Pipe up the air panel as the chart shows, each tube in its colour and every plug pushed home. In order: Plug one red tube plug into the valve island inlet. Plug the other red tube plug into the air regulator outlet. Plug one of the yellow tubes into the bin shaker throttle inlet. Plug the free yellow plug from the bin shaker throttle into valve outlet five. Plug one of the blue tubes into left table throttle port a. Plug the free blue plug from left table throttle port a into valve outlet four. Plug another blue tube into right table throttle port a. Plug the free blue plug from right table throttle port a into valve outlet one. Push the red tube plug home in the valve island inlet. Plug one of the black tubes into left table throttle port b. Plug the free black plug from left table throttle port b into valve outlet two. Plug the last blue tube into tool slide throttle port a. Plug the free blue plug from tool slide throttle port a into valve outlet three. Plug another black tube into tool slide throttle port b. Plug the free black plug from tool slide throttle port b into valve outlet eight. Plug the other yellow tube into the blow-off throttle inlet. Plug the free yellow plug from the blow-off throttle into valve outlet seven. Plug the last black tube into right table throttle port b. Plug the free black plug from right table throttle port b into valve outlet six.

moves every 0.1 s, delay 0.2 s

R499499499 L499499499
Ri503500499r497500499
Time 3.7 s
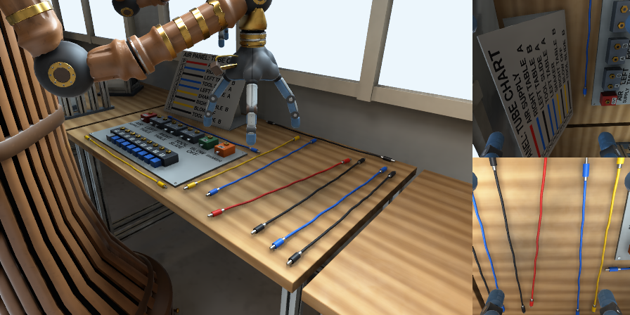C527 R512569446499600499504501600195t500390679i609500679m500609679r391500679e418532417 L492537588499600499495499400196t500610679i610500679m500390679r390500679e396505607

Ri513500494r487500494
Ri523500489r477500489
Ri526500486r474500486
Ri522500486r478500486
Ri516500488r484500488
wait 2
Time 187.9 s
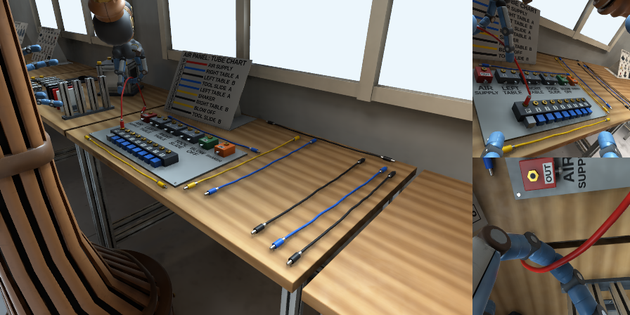C527 R393583606501600503401501511000t500493663i628500671m500507663r372500671e417518502 L337564544598498518504405468196t500610679i610500679m500391679r391500679e287495455

hold
R500499498i501500500
hold
hold
R500499499
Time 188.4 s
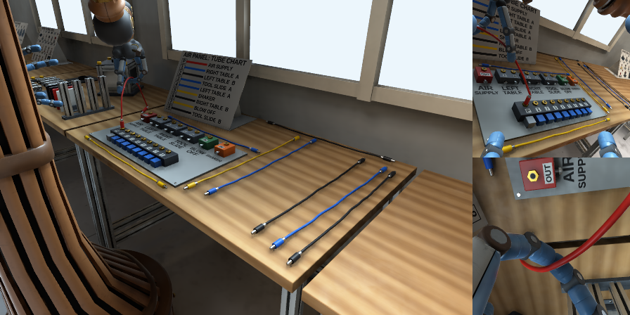C527 R393583605501600503401501511000t500493663i631500669m500507663r369500669e417518502 L337564544598498518504405468196t500610679i610500679m500391679r391500679e287495455

hold
hold
hold
hold
hold
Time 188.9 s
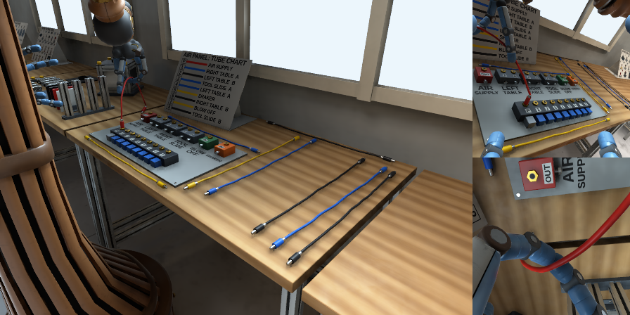C527 R393583605501600503401501511000t500493663i632500669m500507663r369500669e417518501 L337564544598498518504405468196t500610679i610500679m500391679r391500679e287495455

hold
hold
hold
hold
hold
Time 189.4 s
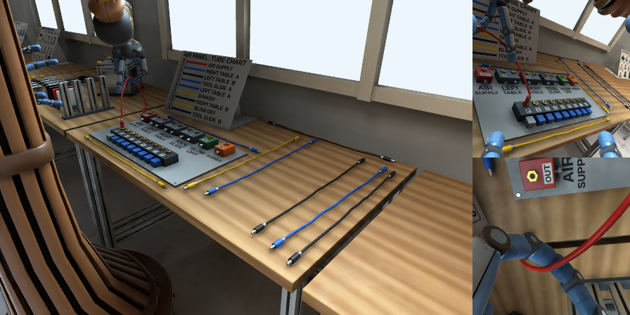C527 R393583605501600503401501511000t500493663i632500669m500507663r369500669e417518501 L337564544598498518504405468196t500610679i610500679m500391679r391500679e287495455

hold
hold
hold
hold
hold
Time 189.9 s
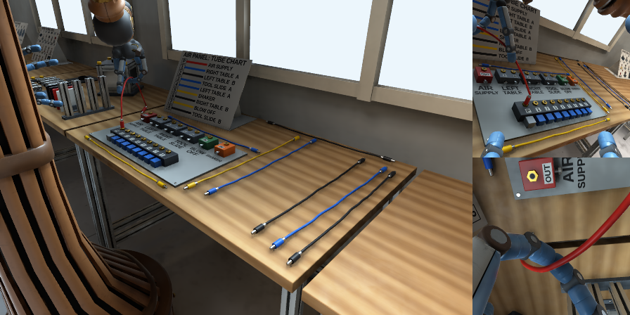C527 R393583605501600503401501511000t500493663i632500669m500507663r369500669e417518501 L337564544598498518504405468196t500610679i610500679m500391679r391500679e287495455

hold
R500496498
R501491497
R501487495500500501500
R501486493500500502500
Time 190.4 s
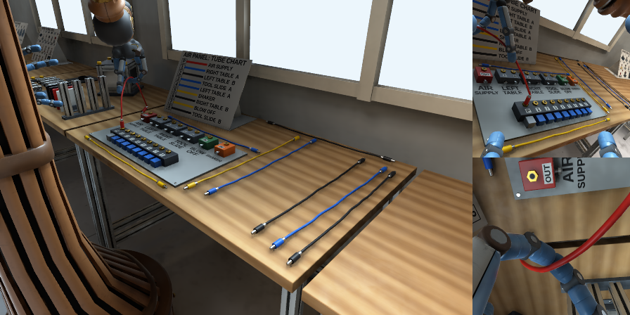C527 R393582605501600503401501511000t500493663i632500669m500507663r369500669e417518501 L337564544598498518504405468196t500610679i610500679m500391679r391500679e287495455

R501486492500500502500
R501488491500500502500
R501490488500499502500r499500500
R501491485500498502500
R500491482500498502500
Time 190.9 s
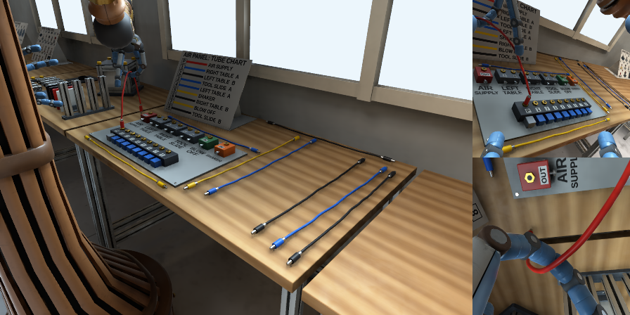C527 R393575602498600504401498511000t500493663i632500669m500507663r369500669e418520498 L337564544598498518504405468196t500610679i610500679m500391679r391500679e287495455

R500493481500498502500
R500496484
R500498489i499500500r501500500
R500499495
R500500498
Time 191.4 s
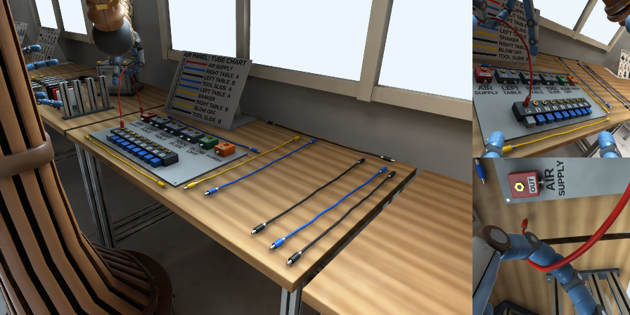C527 R393572593495600504400494508000t500493663i632500669m500507663r368500669e419525491 L337564543598498518504405468196t500610679i610500679m500391679r391500679e287495455

hold
Ri501500500
Rr499500500
hold
hold
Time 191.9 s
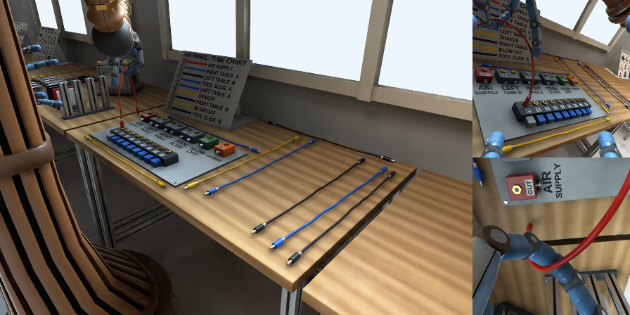C527 R393572592495600504400494508000t500493663i631500669m500507663r369500669e419525490 L337564544598498518504405468196t500610679i610500679m500391679r391500679e287495455

hold
hold
hold
hold
hold
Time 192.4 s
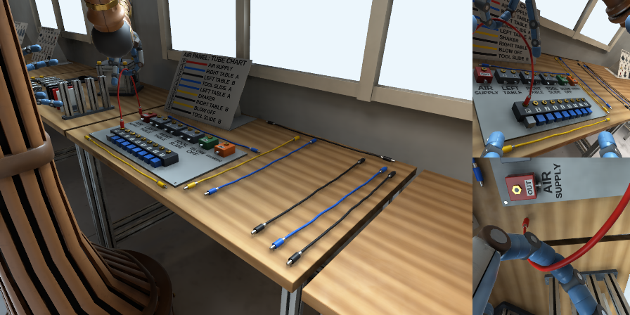C527 R393572592495600504400494508000t500493663i632500669m500507663r368500669e419525490 L337564544598498518504405468196t500610679i610500679m500391679r391500679e287495455

hold
hold
hold
hold
hold
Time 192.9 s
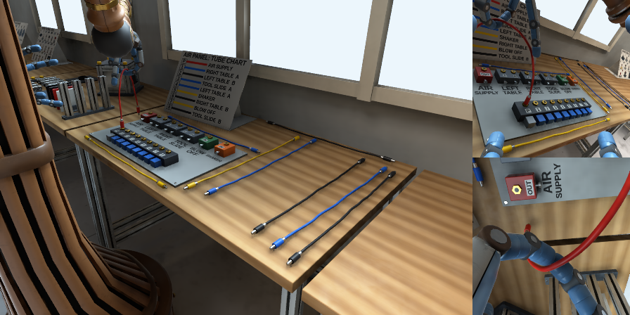C527 R393572592495600504400494508000t500493663i631500669m500507663r368500669e419525490 L337564544598498518504405468196t500610679i610500679m500391679r391500679e287495455

hold
hold
hold
hold
hold
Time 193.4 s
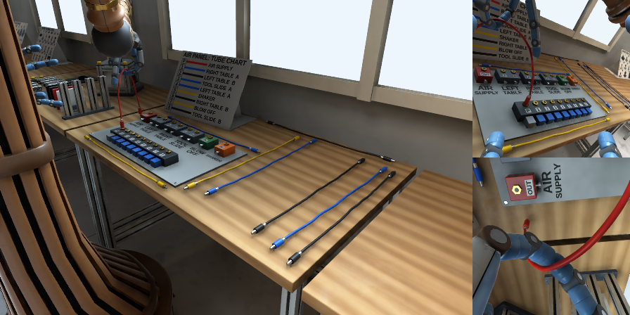C527 R393572592495600504400494508000t500493663i631500669m500507663r368500669e419525490 L337564544598498518504405468196t500610679i610500679m500391679r391500679e287495455

hold
hold
hold
hold
hold
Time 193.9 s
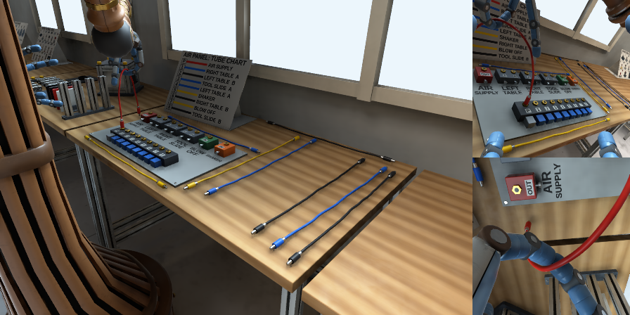C527 R393572592495600504400494508000t500493663i631500669m500507663r368500669e419525490 L337564544598498518504405468196t500610679i610500679m500391679r391500679e287495455

hold
hold
hold
hold
hold
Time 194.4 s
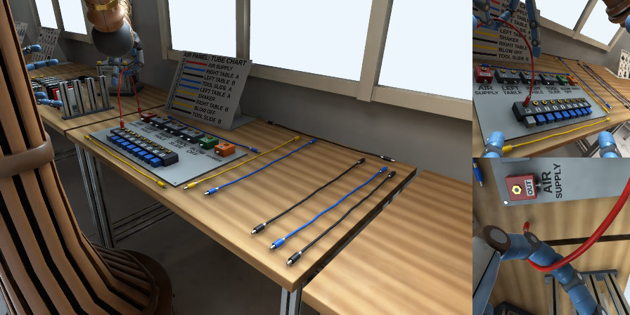C527 R393572592495600504400494508000t500493663i631500669m500507663r368500669e419525490 L337564544598498518504405468196t500610679i610500679m500391679r391500679e287495455

hold
hold
hold
hold
hold
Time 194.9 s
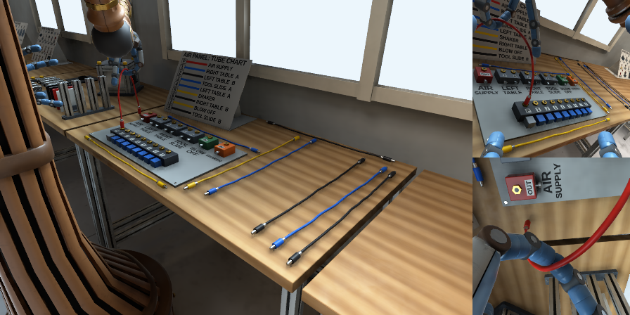C527 R393572592495600504400494508000t500493663i631500669m500507663r368500669e419525490 L337564544598498518504405468196t500610679i610500679m500391679r391500679e287495455

hold
hold
hold
hold
hold
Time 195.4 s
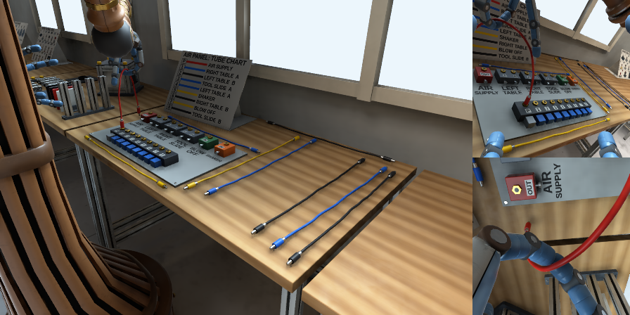C527 R393572592495600504400494508000t500493663i631500669m500507663r368500669e419525490 L337564544598498518504405468196t500610679i610500679m500391679r391500679e287495455

hold
hold
hold
hold
hold
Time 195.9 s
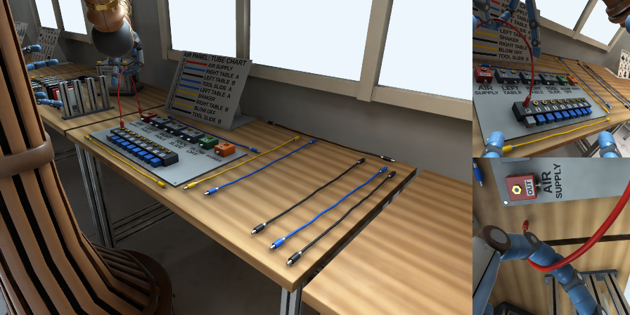C527 R393572592495600504400494508000t500493663i631500669m500507663r368500669e419525490 L337564544598498518504405468196t500610679i610500679m500391679r391500679e287495455

hold
hold
hold
hold
hold
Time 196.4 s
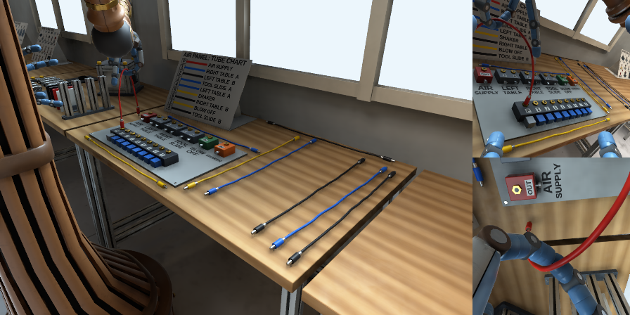C527 R393572592495600504400494508000t500493663i631500669m500507663r368500669e419525490 L337564544598498518504405468196t500610679i610500679m500391679r391500679e287495455

hold
hold
hold
hold
hold
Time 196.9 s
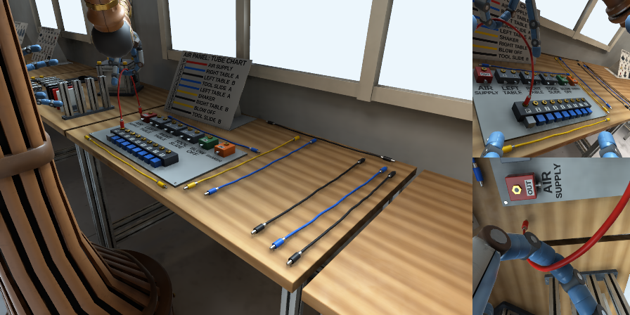C527 R393572592495600504400494508000t500493663i631500669m500507663r368500669e419525490 L337564544598498518504405468196t500610679i610500679m500391679r391500679e287495455

R500501498
R499503498
R498505498
R497506497500500499500
R496506496
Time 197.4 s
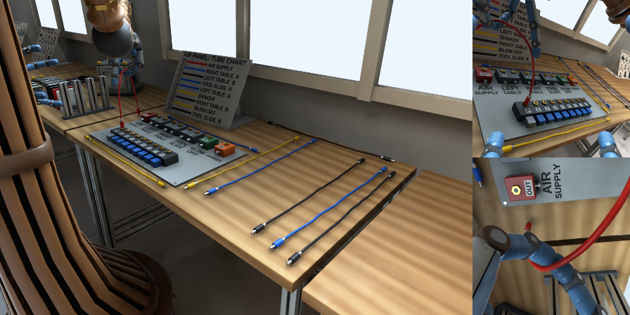C527 R393573592495600504400494508000t500493663i631500669m500507663r368500669e419525490 L337564544598498518504405468196t500610679i610500679m500391679r391500679e287495455

R495506495500499499500
R494506494
R492505493
R489504492500499499500
R487504491
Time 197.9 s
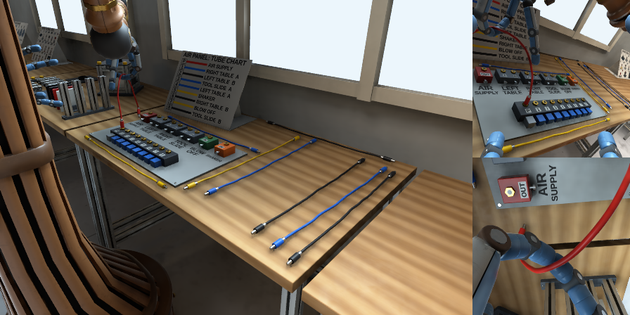C527 R390576590496600503400496507000t500493663i631500669m500507663r368500669e418526489 L337564544598498518504405468196t500610679i610500679m500391679r391500679e287495455

R486504490
R487505491
R488505492500499499500
R488506493
R487507494499498499500
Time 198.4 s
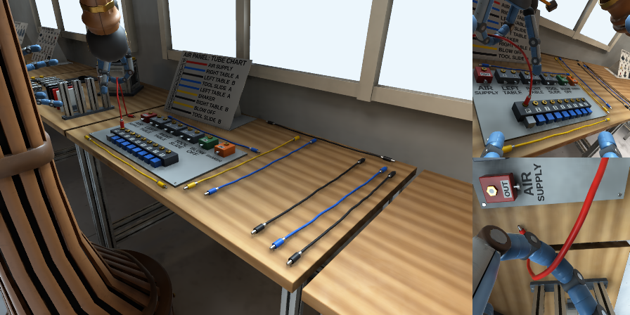C527 R383579586497600503400497506000t500493663i631500669m500507663r368500669e417527486 L337564544598498518504405468196t500610679i610500679m500391679r391500679e287495455

R486507494499498499500t500503498i499500500r501500500
R486507494499499499500t500502498
R487507494500499499500
R489505495500499499500
R493504496i501500500r499500500
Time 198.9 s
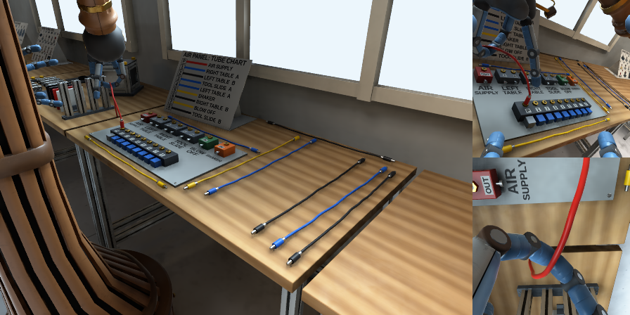C527 R376583583500600502400500504000t500493663i630500669m500507663r370500669e414527486 L337564544598498518504405468196t500610679i610500679m500391679r391500679e287495455

R497501498
hold
hold
R501500499
Rr500500499
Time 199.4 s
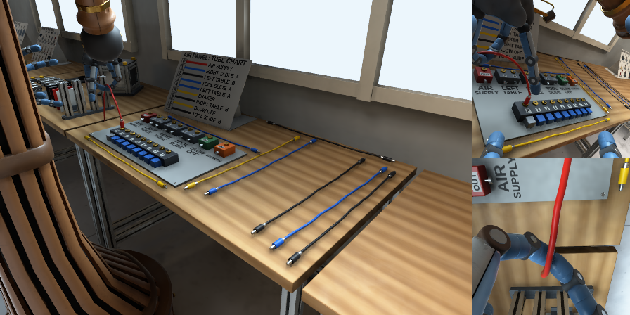C527 R372585582501600502400501503000t500493663i632500669m500507663r368500669e413527486 L337564543598498518504405468196t500610679i610500679m500391679r391500679e287495455

Ri500500499
hold
Rr499500500
hold
hold
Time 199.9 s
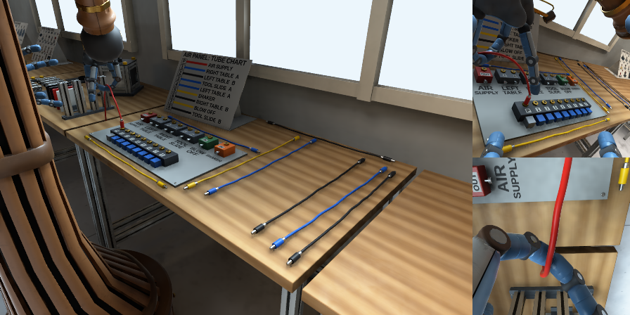C527 R372585582501600502400501503000t500493663i631500669m500507663r369500668e413527486 L337564543598498518504405468196t500610679i610500679m500391679r391500679e287495455

hold
hold
hold
hold
hold
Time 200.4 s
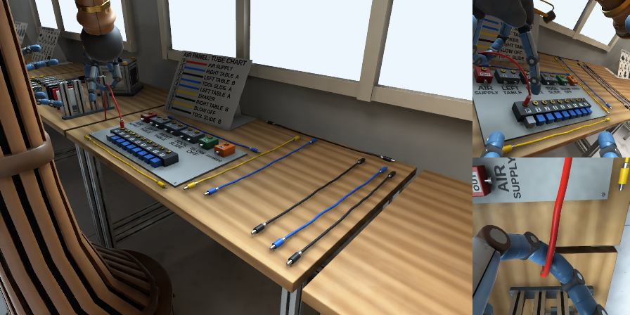C527 R372585582501600502400501503000t500493663i631500668m500507663r368500669e413527486 L337564544598498518504405468196t500610679i610500679m500391679r391500679e287495455

hold
hold
hold
hold
hold
